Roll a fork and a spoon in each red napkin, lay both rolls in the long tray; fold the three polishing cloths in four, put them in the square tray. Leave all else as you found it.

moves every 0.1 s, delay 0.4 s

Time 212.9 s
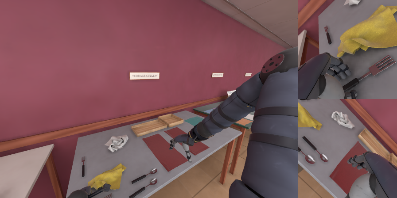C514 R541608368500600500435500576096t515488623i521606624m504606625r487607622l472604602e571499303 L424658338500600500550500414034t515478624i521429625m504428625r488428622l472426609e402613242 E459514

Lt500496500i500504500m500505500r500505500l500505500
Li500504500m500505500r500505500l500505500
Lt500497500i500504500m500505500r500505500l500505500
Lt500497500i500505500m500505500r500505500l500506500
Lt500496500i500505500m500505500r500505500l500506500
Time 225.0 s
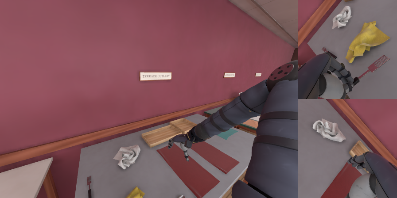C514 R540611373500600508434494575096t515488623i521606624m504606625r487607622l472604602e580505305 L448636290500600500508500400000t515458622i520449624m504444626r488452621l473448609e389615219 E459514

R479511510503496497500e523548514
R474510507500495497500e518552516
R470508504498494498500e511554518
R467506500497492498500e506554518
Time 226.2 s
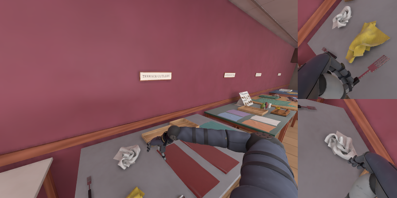C514 R507621380505599510415499553096t515488623i521606624m504606625r487607622l472604602e596564326 L448636290500600500508500400000t515458622i520449624m504444626r488452621l473448609e389615219 E459514

R479487484497486501500
R484490487498489501500
R489492490499492501500e488510505
R493495493499495501500
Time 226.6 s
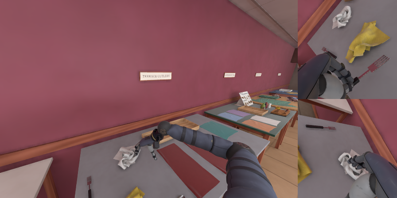C514 R492616372502600503405501530096t515488623i521606624m504606625r487607622l472604602e586579333 L448636290500600500508500400000t515458622i520449624m504444626r488452621l473448609e389615219 E459514

R497498497499497501500
hold
hold
hold
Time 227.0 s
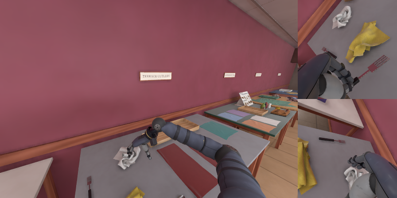C514 R484611366501600500401501512096t515488623i521606624m504606625r487607622l472604602e579585337 L448636290500600500508500400000t515458622i520449624m504444626r488452621l473448609e389615219 E459514

Rm500498500
Ri498500500m500481499r500489501l500498501
Ri496500500m500456485r500458494l502476507
Ri495500500m502446462r502437467l506446496
Rm502461457r503451448l507440468
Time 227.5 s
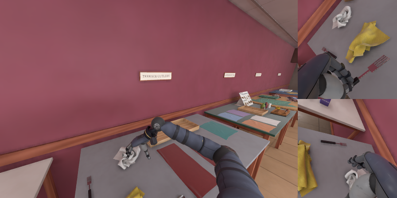C514 R483611365500600500400500510096t515488623i521606624m504606625r487607622l472604602e578586338 L448636290500600500508500400000t515458622i520449624m504444626r488452621l473448609e389615219 E459514

Ri498500500m502484470l505463455
Rl501490466
Rm500499494
Rt500501500i500499500m500500496r500501495l500501494
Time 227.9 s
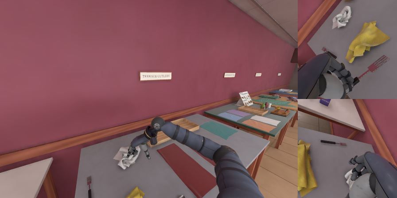C514 R483611365500600500400500510075t515488623i517605624m505552598r489549601l476561605e578586338 L448636290500600500508500400000t515458622i520449624m504444626r488452621l473448609e389615219 E459514

R493502499500498500500t500509501i500491501m500500497
R481505497500495500500t500514501i500488501
R469509496500492500500t500514499i500485495r500500499
R461513495501489499500t500512493i500486489
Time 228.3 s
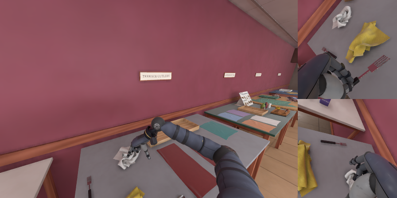C514 R483611365500600500400500510072t515488623i515605624m506544576r490540570l478538562e578586338 L448636290500600500508500400000t515458622i520449624m504444626r488452621l473448609e389615219 E459514

R457514494501487500500t500513485i500487483
R456513494500487500500t501510485i501489488
R457513494500487500500t501511489i501490494
R457513494501487501500t501511495i501490499
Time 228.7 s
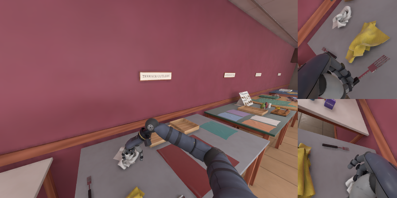C514 R473614364500600500400500500047t515504623i515588622m506544574r490540566l479539560e570590340 L448636290500600500508500400000t515458622i520449624m504444626r488452621l473448609e389615219 E459514

R456513494501488501500t501510498i501495500
R456513494500488500500t500502500i500496500
R457514494500487500500t500499500i500498500
R457514494501487500500t500499500
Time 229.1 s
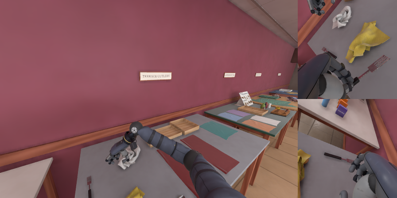C514 R454620362500600500402500480025t516518607i517572608m506544574r490540566l479539560e549597344 L448636290500600500508500400000t515458622i520449624m504444626r488452621l473448609e389615219 E459514

R461520494501490500500t500503500
R468529493500493501500t500501499i500498499
R474535493500495501500t500505498i501494497m500500498r500500498l500501498
R477538492501495501500t500501500i500498500m500500499r499500500l501500500
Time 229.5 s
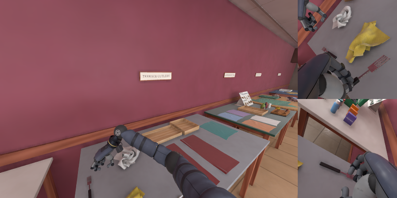C514 R434626359501600500408500461017t517523606i517567608m506544574r490540566l479539560e528599344 L448636290500600500508500400000t515458622i520449624m504444626r488452621l473448609e389615219 E459514

R481532493t501505499i501496499m500500498r500500498l500500499
R486522496500498500500t500499501i499503501m500500501r500500501l500500501
R493512498t500499501i499503501m500500502
R498504499m500500502
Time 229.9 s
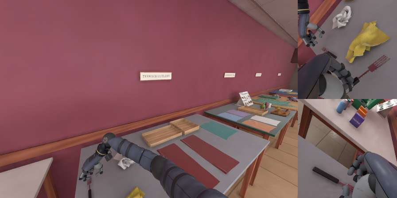C514 R420640356501600500413500451012t517527605i518564606m506544573r490540565l478539559e512601340 L448636290500600500508500400000t515458622i520449624m504444626r488452621l473448609e389615219 E459514

hold
hold
R500501500
R499504500
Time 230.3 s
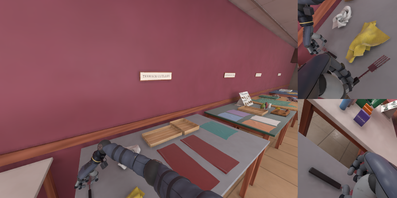C514 R415648355501600500414500448012t517527606i517566607m506543574r490540566l478539559e504602336 L448636290500600500508500400000t515458622i520449624m504444626r488452621l473448609e389615219 E459514

R499508501
R499512502
R499514502
R498515502
